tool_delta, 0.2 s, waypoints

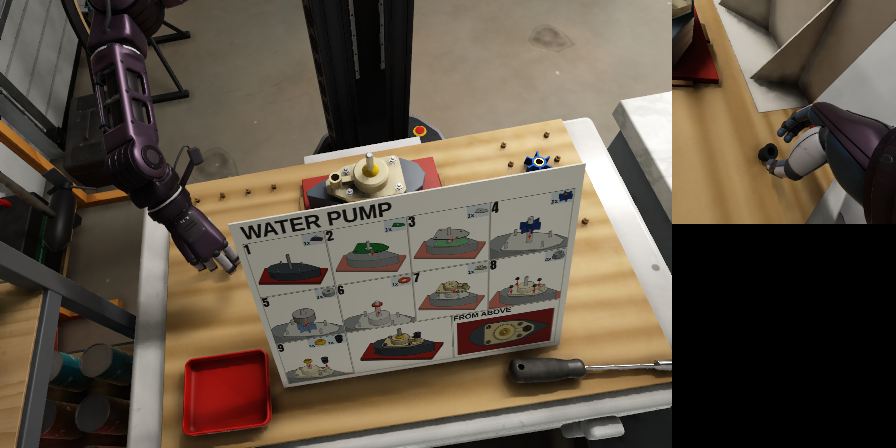R -262 672 301, 0 100 0, 68 0 -74, 33, tips 13 16 104, 20 62 105, 5 62 105, -8 34 55, -18 33 49. Base. Camera 737, -10 88 46, 99 11 0

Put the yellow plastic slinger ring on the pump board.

R500500491500500499501t500501500i500499500m500500500r500500500l501500500 B500499500
